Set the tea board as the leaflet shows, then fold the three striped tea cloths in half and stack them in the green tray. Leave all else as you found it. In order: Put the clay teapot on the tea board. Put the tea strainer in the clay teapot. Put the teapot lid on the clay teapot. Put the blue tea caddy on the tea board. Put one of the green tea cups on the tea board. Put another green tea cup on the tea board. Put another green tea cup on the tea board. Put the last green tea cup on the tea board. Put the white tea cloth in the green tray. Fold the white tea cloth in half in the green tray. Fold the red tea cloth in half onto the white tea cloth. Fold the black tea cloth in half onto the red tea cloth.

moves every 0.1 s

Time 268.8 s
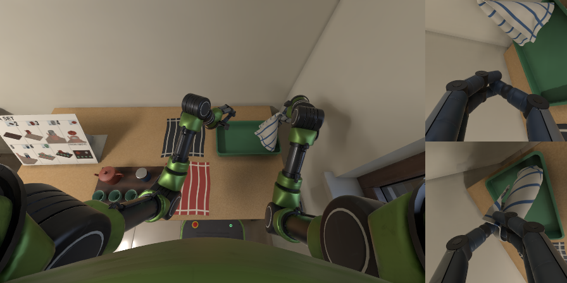C561 R581646367499591542464539415000t500497646i512503647m488504647e560650258 L522644365570546556474588460000t500499639i512499643m488499643e458647272

hold
hold
hold
hold
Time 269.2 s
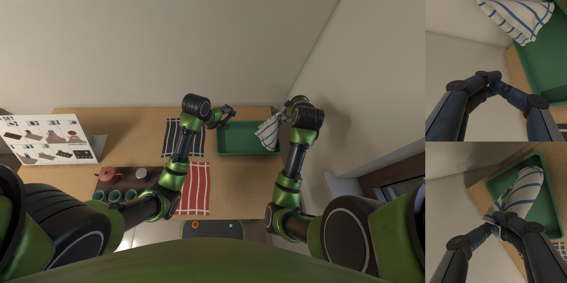C561 R581646367499591542464539415000t500497646i512503647m488504647e560650258 L522644365570546556474588460000t500499639i512499643m488499643e458647272

hold
hold
hold
hold
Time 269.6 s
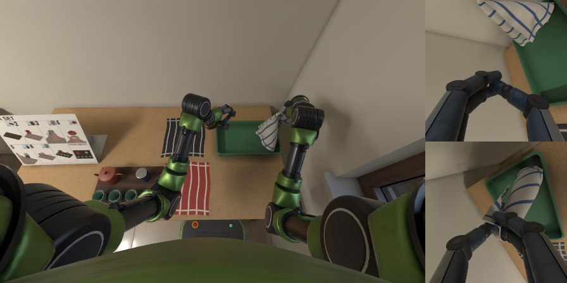C561 R581646367499591542464539415000t500497646i512503647m488504647e560650258 L522644365570546556474588460000t500499639i512499643m488499643e458647272

hold
hold
hold
hold
